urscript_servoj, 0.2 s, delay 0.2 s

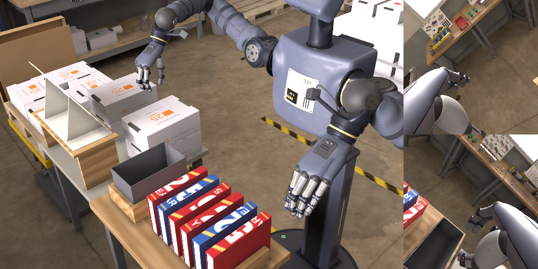R joints 11 110 5 119 103 -60 22, 443 -363 466, -1 2 -100, 98 18 0, 40, tips 15 19 124, 24 74 126, 7 74 125, -10 40 66, -22 39 59. L joints 89 68 -49 103 78 -98 30, 512 373 525, 0 0 -100, -100 0 0, 96, tips 15 12 123, 21 -106 124, 4 -106 125, -13 -107 122, -28 -104 102. Torso joints 805. Camera 1057 779 1142, -47 -67 -57, -80 60 -6
servoj([0.1977, 1.9120, 0.0908, 2.0845, 1.7942, -1.0459, 0.3911]) # right
rq_move(149) # right
set_thumb([0.015, 0.019, 0.124]) # right
set_index([0.024, 0.074, 0.126]) # right
set_middle([0.007, 0.074, 0.125]) # right
set_ring([-0.010, 0.040, 0.066]) # right
set_little([-0.022, 0.039, 0.059]) # right
servoj([1.5536, 1.1826, -0.8622, 1.8046, 1.3600, -1.7040, 0.5220]) # left
rq_move(0) # left
set_thumb([0.015, 0.012, 0.123]) # left
set_index([0.021, -0.106, 0.124]) # left
set_middle([0.004, -0.106, 0.125]) # left
set_ring([-0.013, -0.107, 0.122]) # left
set_little([-0.028, -0.104, 0.102]) # left
set_torso([0.805])

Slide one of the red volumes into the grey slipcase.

servoj([0.4508, 1.6165, -0.2580, 2.0404, 1.7413, -1.0510, 0.0379]) # right
set_index([0.024, 0.074, 0.125]) # right
set_middle([0.006, 0.074, 0.125]) # right
set_little([-0.021, 0.039, 0.059]) # right
servoj([1.5607, 1.1767, -0.8614, 1.7962, 1.3593, -1.7109, 0.5183]) # left
set_torso([0.802])
